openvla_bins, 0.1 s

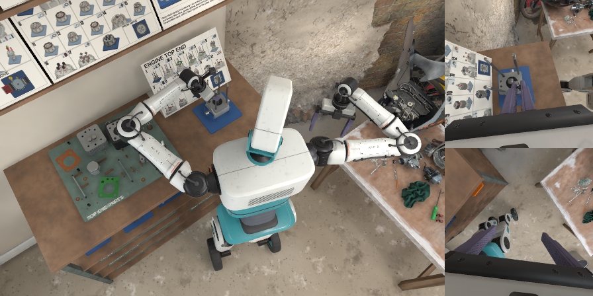R 465 -76 1488, -7 62 78, 97 21 -9, 128. L -31 -234 1526, 38 13 91, 59 73 -35, 10. Base. Camera 1465, 2 -45 -89

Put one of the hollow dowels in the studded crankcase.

128 128 128 128 128 128 255 128 132 136 128 128 128 0 128 128 128
